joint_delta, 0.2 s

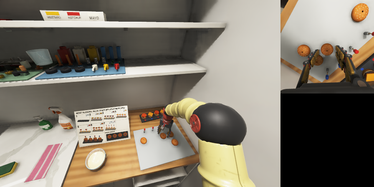R joints 4 2 35 98 0 44 32, 529 -34 59, 0 0 -100, 59 81 0, 66. Torso joints 198. Base. Camera 66 188 807, 82 -3 -57, -4 -100 0

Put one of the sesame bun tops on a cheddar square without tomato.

R499500501501498499504500 B500500500
